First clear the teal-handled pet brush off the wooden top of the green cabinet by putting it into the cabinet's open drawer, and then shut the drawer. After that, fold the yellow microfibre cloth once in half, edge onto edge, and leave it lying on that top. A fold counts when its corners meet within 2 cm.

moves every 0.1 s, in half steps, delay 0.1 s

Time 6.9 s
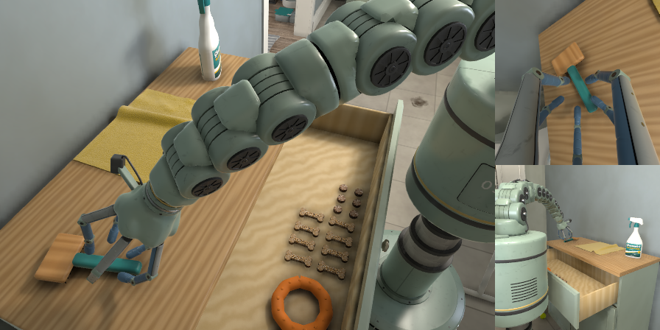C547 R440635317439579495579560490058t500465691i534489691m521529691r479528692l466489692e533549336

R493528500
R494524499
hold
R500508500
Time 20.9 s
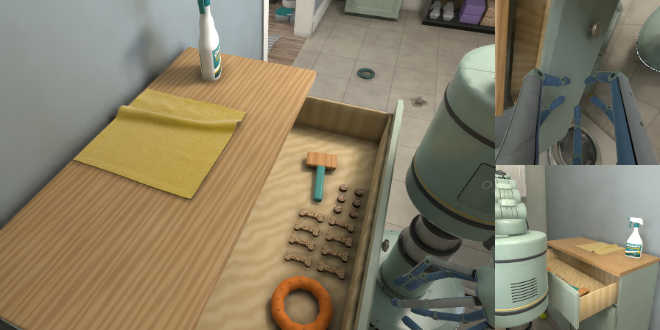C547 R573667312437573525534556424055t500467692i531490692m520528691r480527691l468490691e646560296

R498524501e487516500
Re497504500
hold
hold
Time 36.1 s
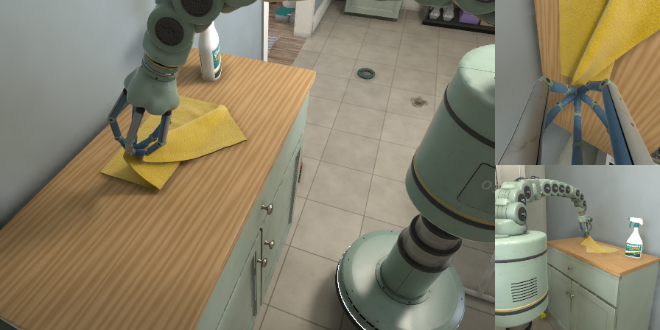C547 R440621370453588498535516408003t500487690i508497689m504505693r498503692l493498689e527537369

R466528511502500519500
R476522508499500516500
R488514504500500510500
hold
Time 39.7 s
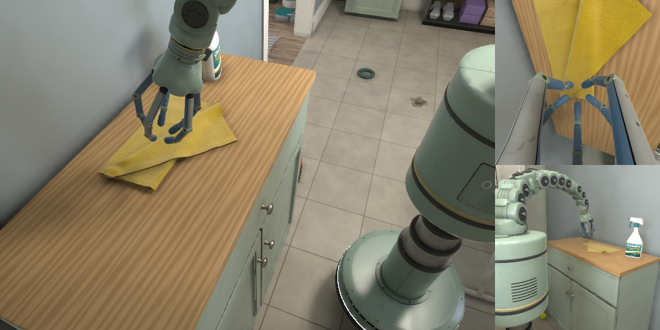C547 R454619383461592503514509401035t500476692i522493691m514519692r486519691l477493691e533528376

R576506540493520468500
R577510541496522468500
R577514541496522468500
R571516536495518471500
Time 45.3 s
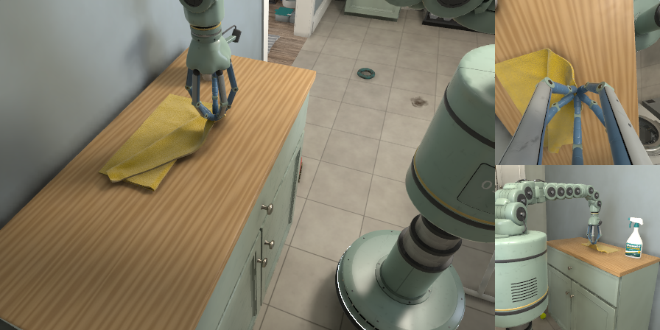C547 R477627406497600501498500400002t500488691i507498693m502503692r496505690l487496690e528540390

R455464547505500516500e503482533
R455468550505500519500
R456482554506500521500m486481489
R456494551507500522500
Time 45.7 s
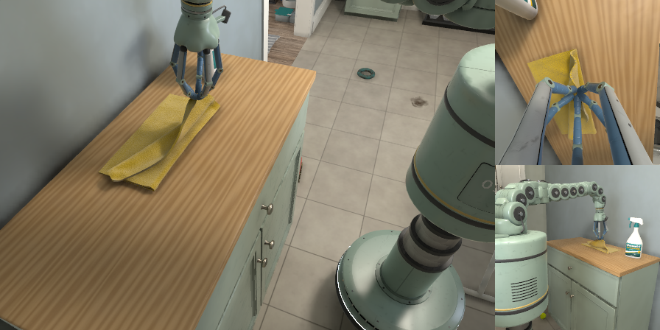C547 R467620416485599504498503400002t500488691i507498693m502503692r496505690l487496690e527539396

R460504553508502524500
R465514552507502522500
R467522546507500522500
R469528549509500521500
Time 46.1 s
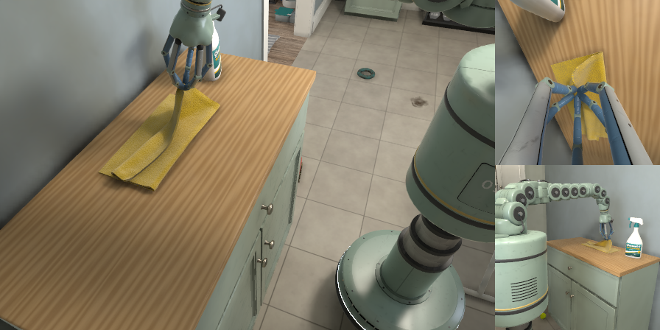C547 R457621427471595508497508400002t500488691i507498693m502503692r496505690l487496690e528541400

R473524541508500517500
R480520530505500514500
R489512519
hold
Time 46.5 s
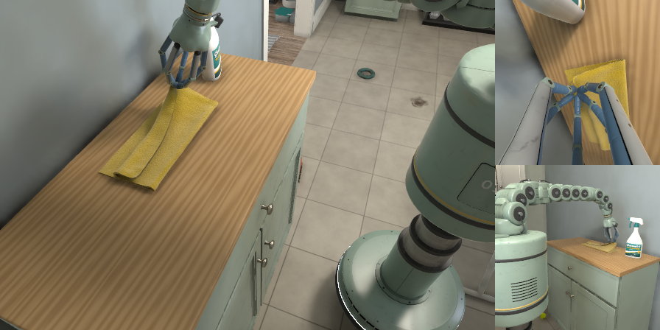C547 R452626435461591512496511401002t500488691i507498693m502503692r496505690l487496690e529544404

hold
R500500500501502502500
hold
hold
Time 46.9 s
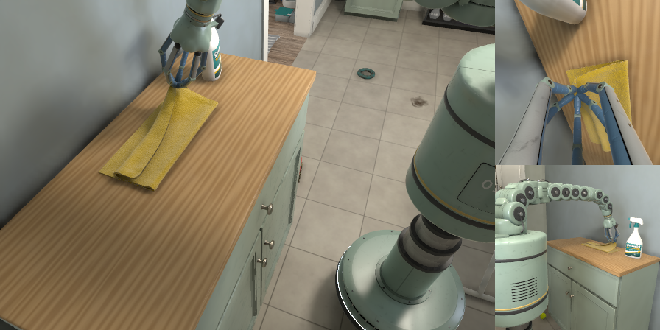C547 R451626435460591513495512401002t500488691i507498693m502503692r496505690l487496690e530544404

hold
hold
hold
R499502498
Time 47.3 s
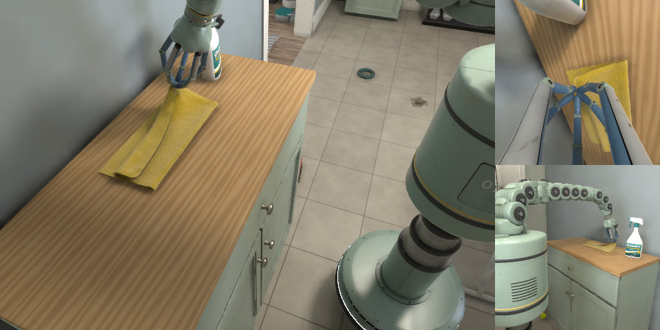C547 R452626435460591513495512401002t500488691i507498693m502503692r496505690l487496690e530544404

hold
hold
hold
hold
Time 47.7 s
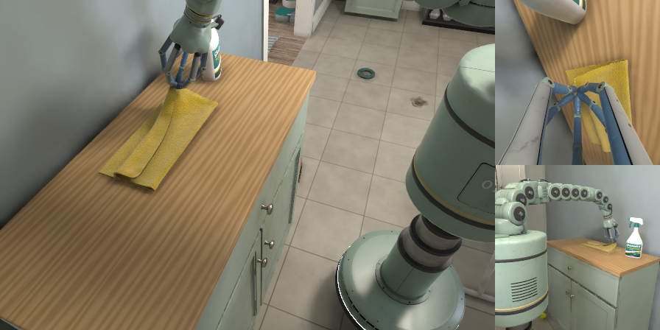C547 R451626435460591513495512401002t500488691i507498693m502503692r496505690l487496690e530544404

hold
hold
hold
R498512507502500503500
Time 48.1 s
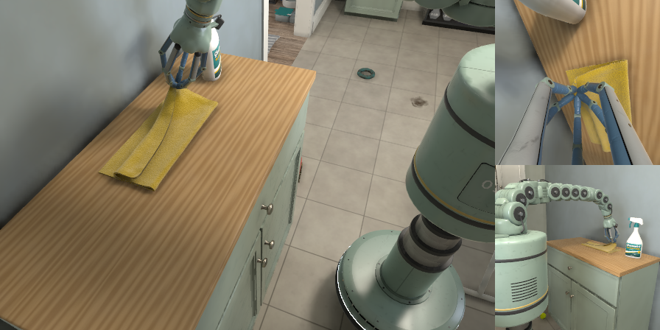C547 R451626435460591513495512401002t500488691i507498693m502503692r496505690l487496690e530544404

R494526515502500506500
R492534519502500506500
R490534520503500508500
R491534517505500509500
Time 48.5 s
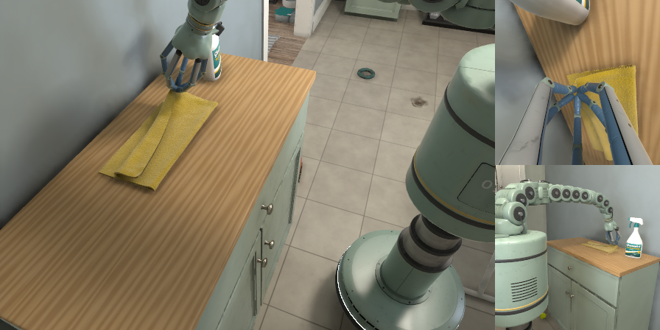C547 R450631438457589514495513401002t500488691i507498693m502503692r496505690l488496690e530547405

R489530519505500509500
R489528519503500508500
R492524516502500506500
R497514510
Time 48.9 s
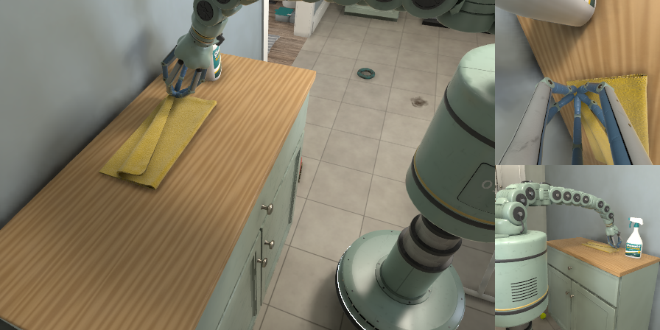C547 R447638442453587516494515401002t500488691i507498693m502503692r496505690l488496690e530553407

hold
R500500500501500502500
hold
R500500500i478507489m487482489l515505494
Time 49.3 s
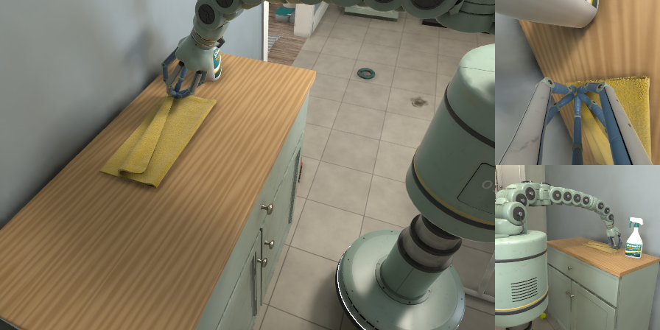C547 R447639443451586517494516401002t500488691i507498693m502503692r496505690l488496690e530554408

R500494500t500508496i487504492m493490492r505493495l509503496
R500486500t500495499i504499497m505506497r496506500l497499500
R502474499t500487500i516495499m512517499r489515502l489496502
R502466499t500485501i518494500m514519501r489516503l486495503
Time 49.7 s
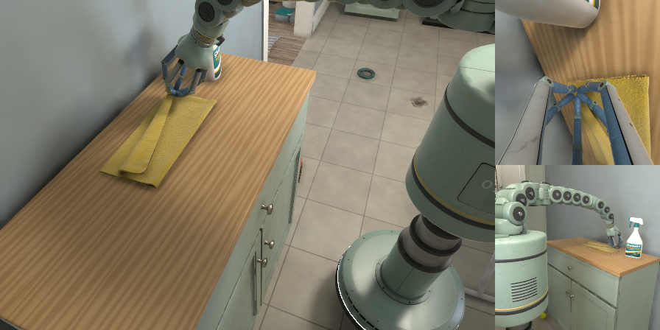C547 R447637443451586517494516401008t500487690i510497690m503505690r494509689l487496689e530553408

R503454498t500490501i513496501m510514502
R505446494m504505500r497504500l496499500
R506446478500496500500
R505456458501492502500r500499500
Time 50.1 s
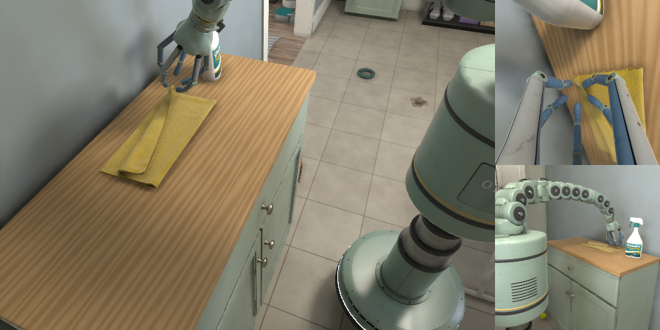C547 R448627442451585517494516401041t500473691i525492691m516522691r484522692l475492692e531545407

R507474434504488502500
R509494410504484502500
R508502395502480503500
R507502394502478506500
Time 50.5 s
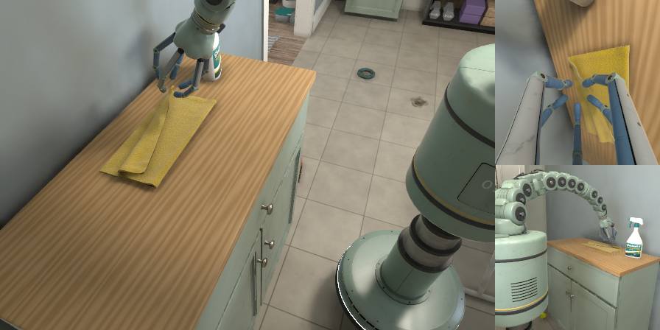C547 R449622426447583514503519402041t500473691i525492691m516522691r484521692l475492691e535534401

R508504395504478505500
R508504395504480505500
R511506396501480504500
R510504394501478504500
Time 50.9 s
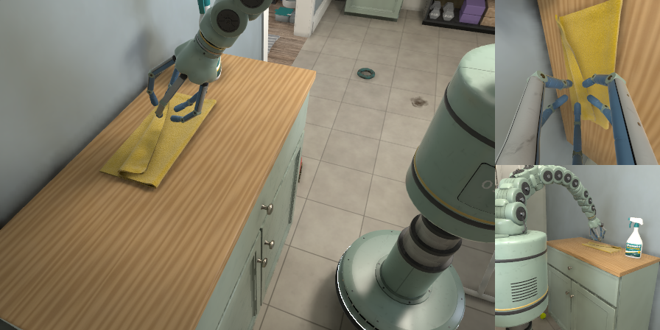C547 R451623403442581508517522404041t500473691i525492691m516522691r485521692l475492691e538528393

R508502395502478506500
R509506397502480506500
R508504405502480506500
R511506416502482503500
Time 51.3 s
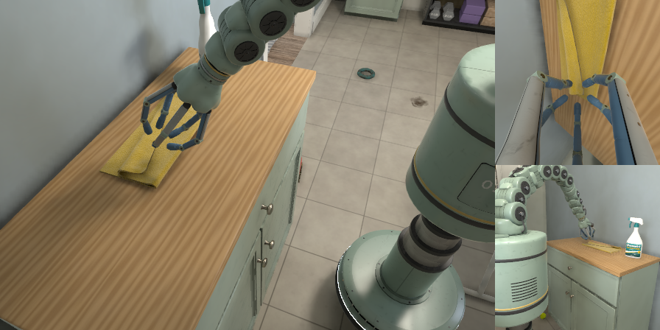C547 R452624380438578501530526408041t500473691i525492691m516522691r485521692l475492691e539525382

R506502435500486503500
R505504458498490501500
R503502478
hold
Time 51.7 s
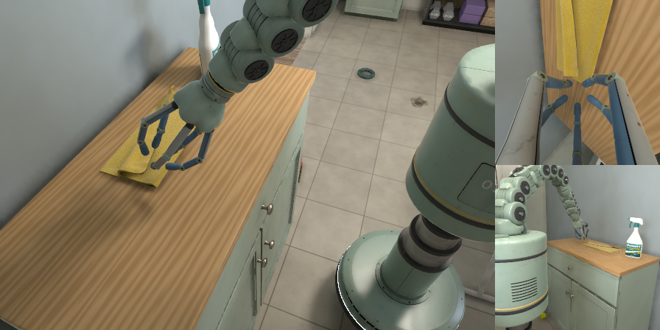C547 R453624368436577496538528412041t500473691i525492691m516522691r485521692l475492691e539525374

hold
hold
hold
hold
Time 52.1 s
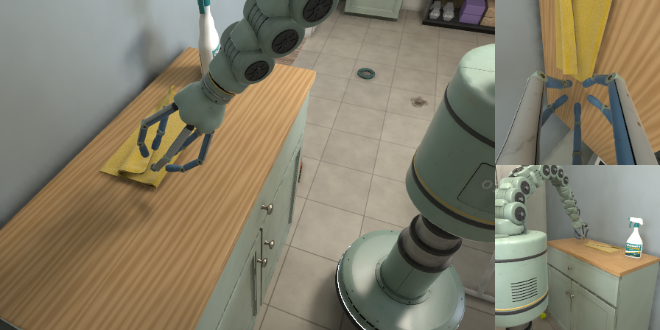C547 R453624367436577496538527412041t500473691i525492691m516522691r485521692l475492691e539525374

hold
hold
hold
R493510508502500499500t500505500i496501500m498497500r503495499l504501500
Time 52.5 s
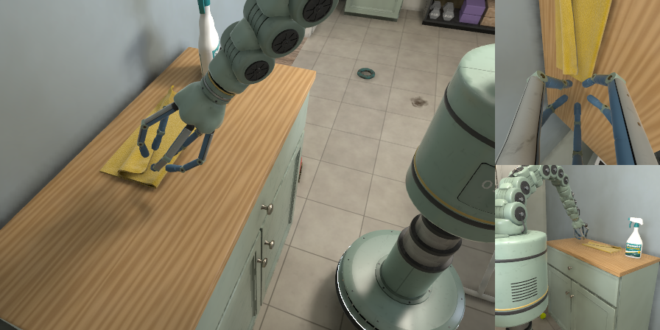C547 R453624367436577496538527412041t500473691i525492691m516522691r485521692l475492691e539525374

R487520515502500496500
R485528519502502493500t500505500i496501500m498497500r503496500l504501500
R483526521504502495500t500505500i496501500m498497500r502497500l504501500
R483526521505502494500t500505500i496501500m498497500r502497500l504501500
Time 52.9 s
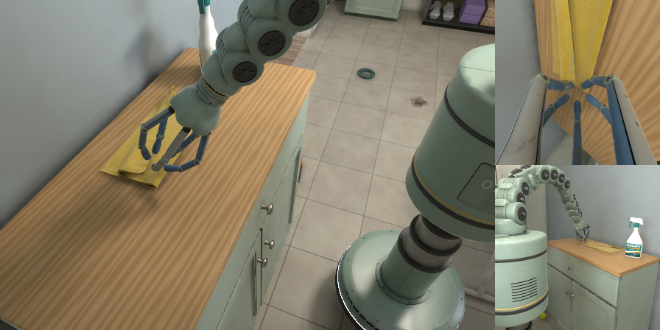C547 R452629370439579497539526412031t500479691i521493691m514519691r488517691l479493691e538529376

R480524523t500505500i496501500m498497500r503496500l504501500
R481526517505502496500t500505500i496501500m498497500l504501500
R482526516t500505500i496501500m498497500r503497500l504501500
R480522510502500499500t500505500i496501500m498497500r503496500l504501500
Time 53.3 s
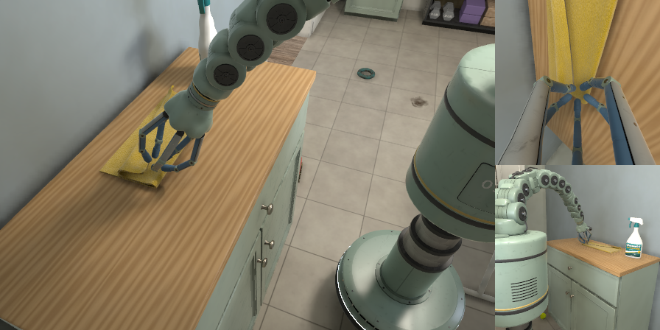C547 R448635374442582499540527412020t500486691i516495691m511515691r491513691l484495691e534536376

R483524511t500505500i496501500m498497500r503496500l504501500
R480520510t500505500i496501500m498497500r503496500l504501500
R479512509t500505500i496501500m498497500r503496500l504501500
R479508509t500505500i496501500m498497500r503496500l504501500
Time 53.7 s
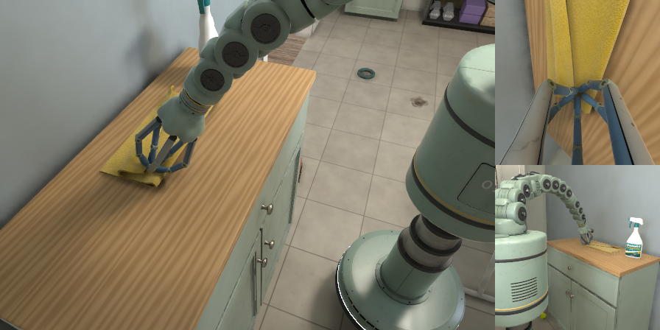C547 R444639376443582499540527412009t500492691i511496691m508512691r494508691l488496691e531542375

R476504508t500505500i495501500m498497500r503496500l505501500
R473500511t500506500i495502500m498497501r503496500l505502500
R473498511t500506500i494502500m498497501r503495500l506502500
R475498510t500507499i493502499m497496500r504494499l507502499
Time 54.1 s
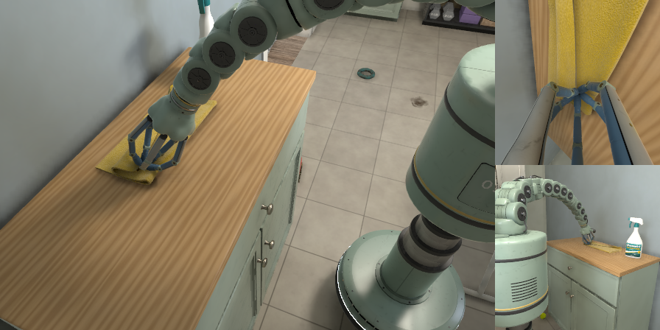C547 R439640378443582499540527412002t500495693i509497693m506509692r496505693l490497693e528546375

R478496507i492503498m496495499r505493498l508503498
R488482504i491503498m496494499l510503498
R500462500i490503498m495494499
R514452495m495493499l511503498
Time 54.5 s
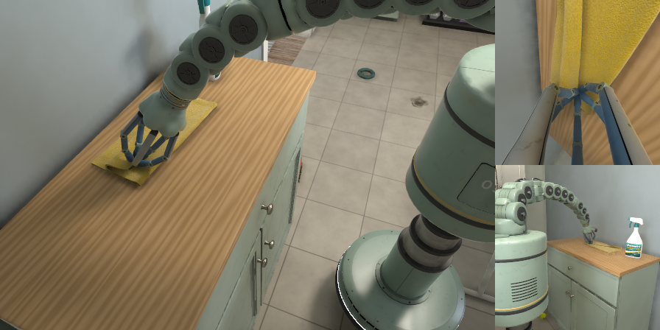C547 R435637379443582499540527412000t500496694i508497694m505507693r497505694l491497694e526549376

R524450492m494492498
R536450488t500507497i490503496m495494497l510503496
R538446484t500502497i494502496m497495497r502497497l506502496
R533454487
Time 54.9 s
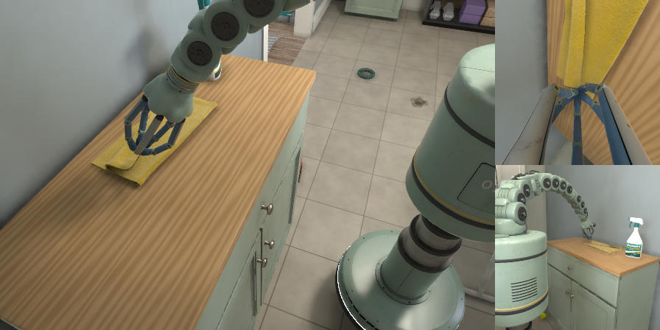C547 R441626377442581499539528412000t500496694i508497695m505507694r496505694l492497695e531536376

R525466490t500502498i494502497r502497498
R514482495t500511495i482506492m489485492r509487493l518506492
R504494499500500497500t500507497i488504495m493490495r506492496l513504495
Rl512504495
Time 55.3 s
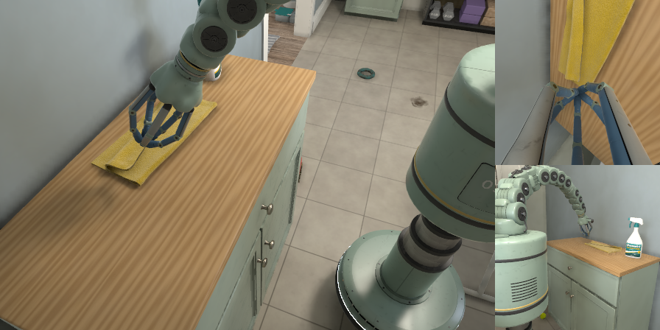C547 R446620376442582500539528412000t500496692i508498693m504506693r497505693l492497694e535527376

Ri490503496m494492496
Rl511504495
Rt500506497r505493496
hold
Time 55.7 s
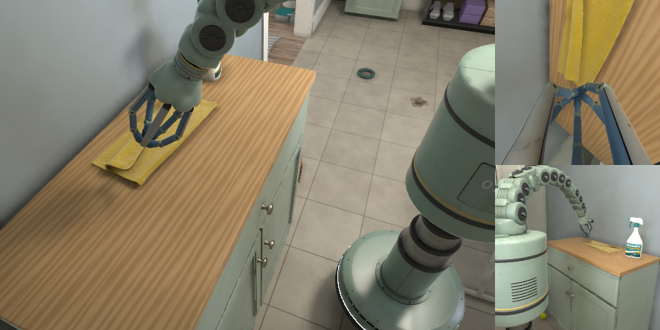C547 R446620376443582500540527412000t500496692i508497694m505506693r497505693l492497694e535527376

hold
R502502519500506500500
R503506540497510500500t500502498i494502496m497495496r502497497l507502496
R507508565494516499500t500495499i502499498m501501498r498503499l500500498
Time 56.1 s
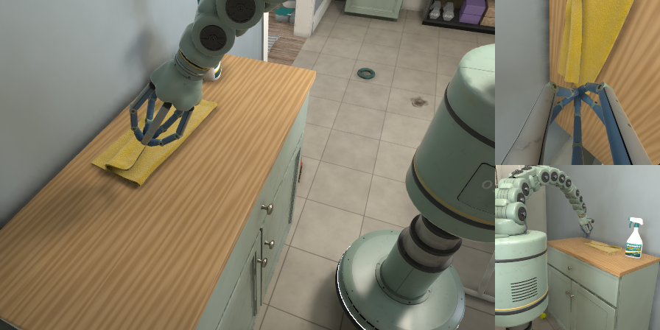C547 R446620378443582501537527411000t500496692i508497694m505506693r497505692l492497694e535527377

R509510581494520499500t500491499i506498498m503505498r495506499l495498498
R511512590494522499500
R511514593494522499500i503499500m502503500
R510514595496524498500l499500500
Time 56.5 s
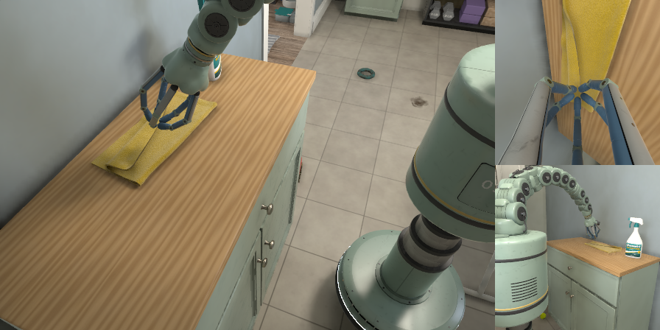C547 R448622396444582505524523406014t500487691i513496691m508511691r492510691l487496691e536529386

R510514595496524498500
R510512588494522499500i499500500
R507510581494520499500t500500501m500499500
R506506564497516500500
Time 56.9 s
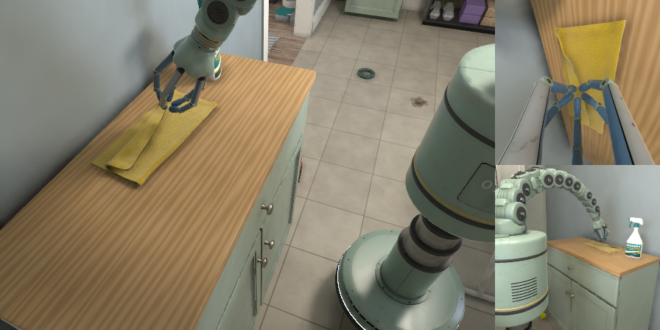C547 R450625416446584511509518402015t500487691i513496692m508511692r492511691l487496691e536532395

R505506542499512498500r500499500l501500500
R503504520t500501500i499500500
hold
hold
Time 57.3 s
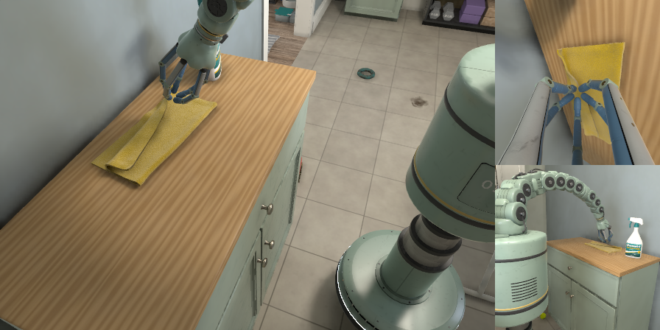C547 R451626424448584513502516401014t500487692i513496692m508511691r492511691l488496691e536535399

hold
hold
R500500500
R500506507501500502500
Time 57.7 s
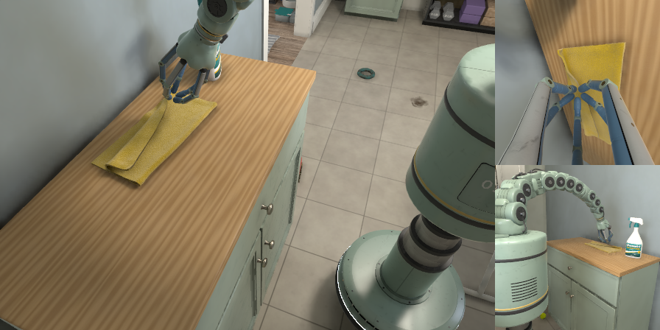C547 R451626424448584513502517401014t500487691i512496692m508511691r492511691l488496691e536535399

R501516522
R502528536504502502500
R501534544505502504500
R500532540
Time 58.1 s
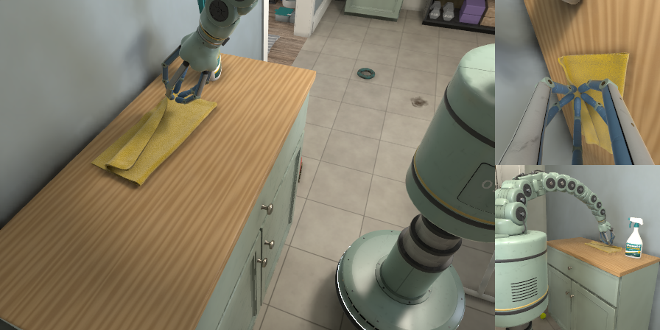C547 R451631429447583515501519402014t500487691i512496692m508511691r492511691l488496691e536538401

R498530534502500503500
R491528522
R487526513
R480518507501500502500
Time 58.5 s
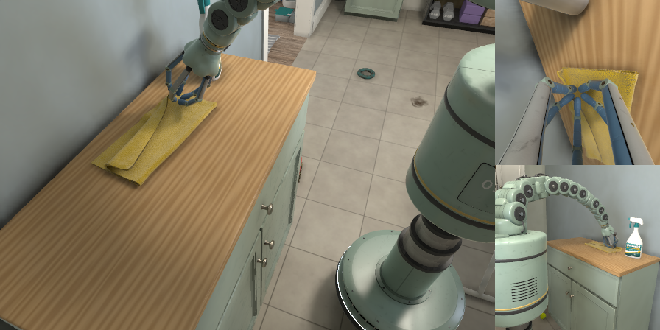C547 R450637436446582516500520402013t500487691i512496692m508511691r492511691l488496691e534544405

R475510504
R474506502
R472500499
R471500489
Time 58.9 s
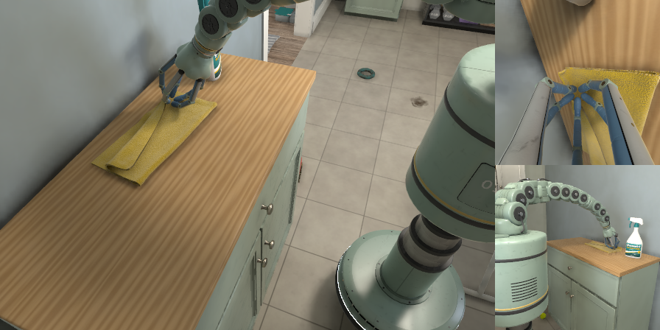C547 R445639437446582517501520402013t500487691i512496692m508511691r492511691l488496691e531550404

R474500480501500502500
R478500471
R482498466501500504500
R485502464501500504500
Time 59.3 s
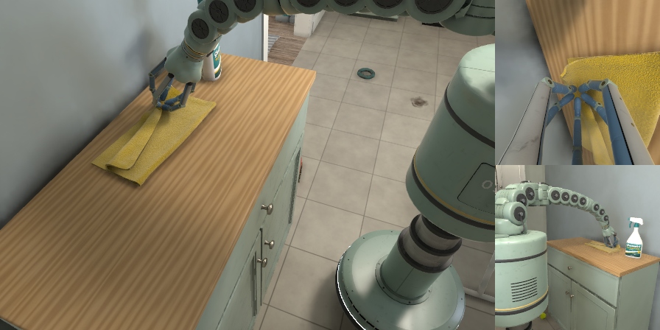C547 R439638432445582517501521402013t500487691i512496692m508511691r492510691l488496691e528555401

R486502463
R485500464501500502500
R485500464502500503500
R486502463
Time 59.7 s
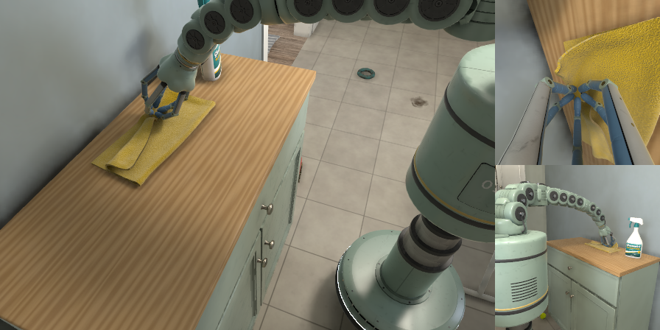C547 R436639424443581518500521402013t500487691i512496692m508511691r492510691l488496691e527556395

R488502461500500503500
R488502464500500503500
R488500464502500503500
R486502463502500503500
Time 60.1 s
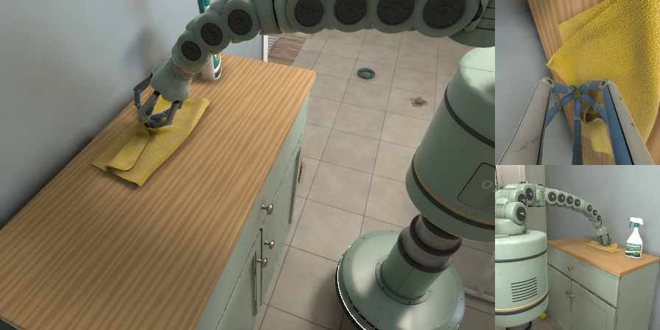C547 R433639416442579518500522402013t500487691i512496692m508511691r492510691l488496691e526557389

R485502461
R485500464500500503500
R484496462501500504500
R485498464
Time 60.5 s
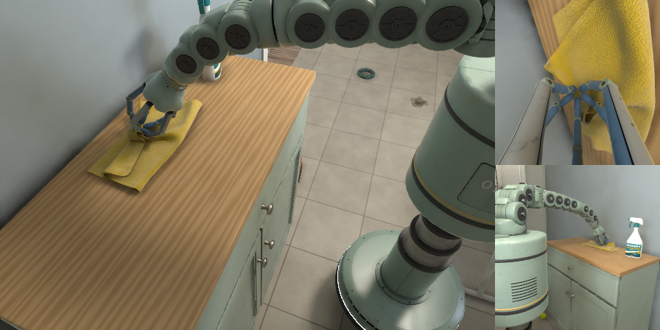C547 R430639408440578518499522403013t500487691i512496692m507510691r492510691l488496691e525560382

R487500467502500503500
R493502478
R496502488
Re500510497
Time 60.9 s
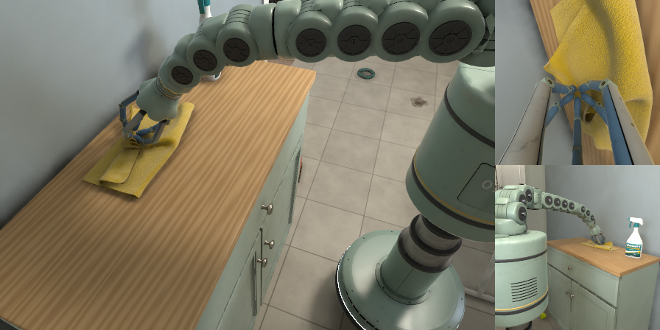C547 R428639402439577519499523403013t500487691i512496692m507510691r492510691l488496691e525563377

R498500501
hold
hold
hold
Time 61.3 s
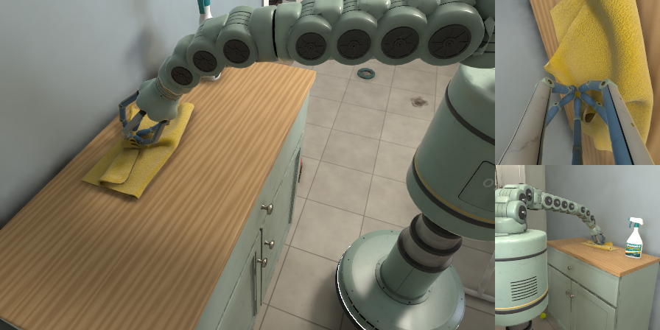C547 R428639402439577519499523403013t500487691i512496692m507510691r492510691l488496691e525564376

hold
hold
hold
R504500512
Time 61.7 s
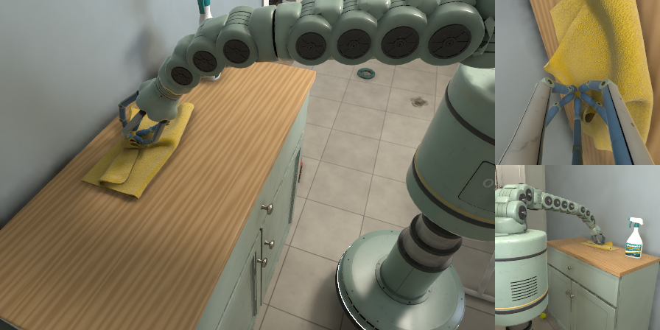C547 R428639402439577519499523403013t500487691i512496692m507510691r492510691l488496691e525564376

R508500524499500498500
R510498530
R510500530498500497500
R513502530
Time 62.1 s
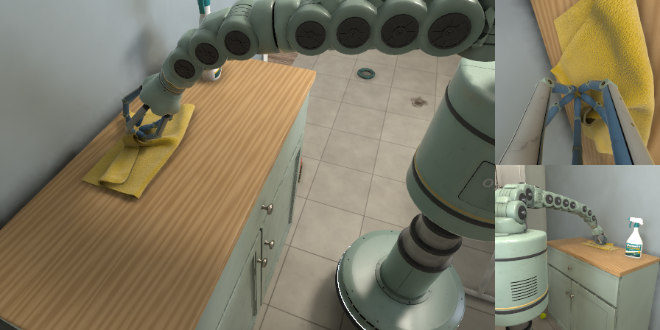C547 R429638407439577519499523403013t500487691i512496692m508510691r492510691l488496691e525561379

R514502532499500496500
R514500532
R512500531
R512500531499500498500
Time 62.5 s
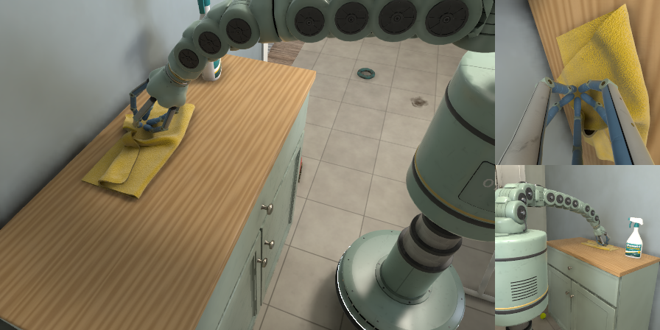C547 R432639413441579518499522403013t500487691i512496692m508510691r492510691l488496691e526559385

R512500529
R512500529500500497500
R512500531500500497500
R510500530
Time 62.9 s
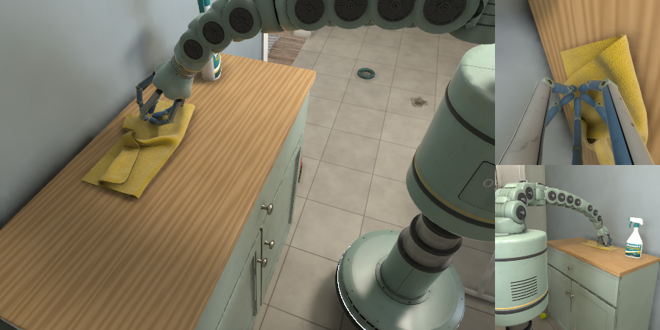C547 R434639420442579518500522403013t500487691i512496692m508510691r492510691l488496691e526557390

R511502527499500498500
R507500515
hold
hold
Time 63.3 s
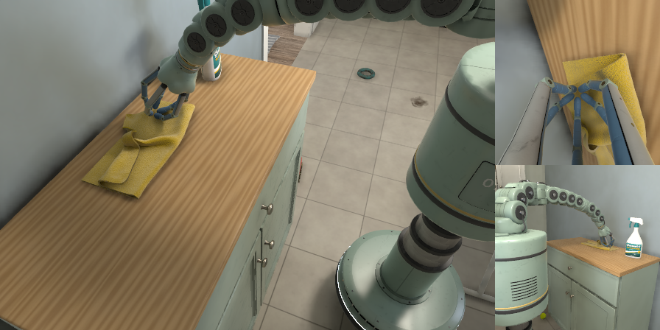C547 R436639424442580518500522402013t500487691i512496692m508510691r492510691l488496691e527555394

hold
R504482499t500497500i503499500m502502500r498502500l497499500
R508462497t500491500i508497500m505507500r495507500l492497500
R508448491t500492500
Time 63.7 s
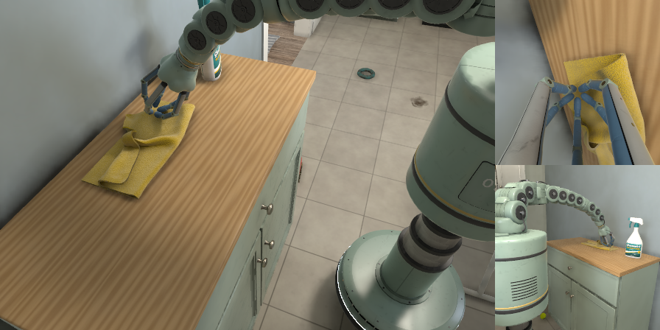C547 R437636424442580518500522402016t500486691i514496692m508512691r492511691l486496691e527554394

R509448478499498496500
R507462457498492491500
R504474436497488490500
R502490420496486488500
